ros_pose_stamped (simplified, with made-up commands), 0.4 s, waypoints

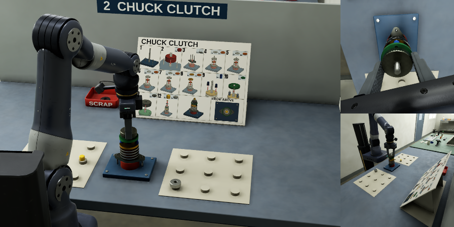R 419 -164 141, 0 0 -100, 99 14 0, 51. Base. Camera -1091 -384 1012, 88 5 -47, 6 -100 0
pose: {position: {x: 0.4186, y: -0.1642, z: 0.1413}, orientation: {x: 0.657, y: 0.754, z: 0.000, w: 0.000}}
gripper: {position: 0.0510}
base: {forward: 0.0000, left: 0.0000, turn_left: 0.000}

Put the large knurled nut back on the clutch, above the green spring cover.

pose: {position: {x: 0.4180, y: -0.1643, z: 0.1408}, orientation: {x: 0.909, y: 0.416, z: 0.000, w: 0.000}}
gripper: {position: 0.0383}
base: {forward: 0.0000, left: -0.0001, turn_left: 0.000}
